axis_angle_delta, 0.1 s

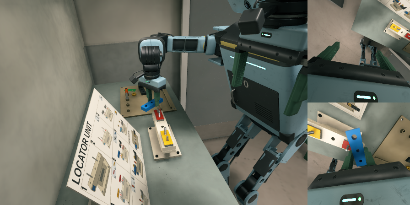R 497 -142 1004, 0 -1 -100, 43 -90 1, 32. L 432 292 1239, 0 0 -100, 0 -100 0, 110. Base. Camera 721 501 1407, -28 -81 -51, -93 36 -5

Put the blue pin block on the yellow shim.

right position: 0.3 3.4 0.7; rotation: -0.01 0.00 1.00 9.5; gripper: 0.0
left position: 0.0 0.0 0.0
base: 0.0 0.0 0.0
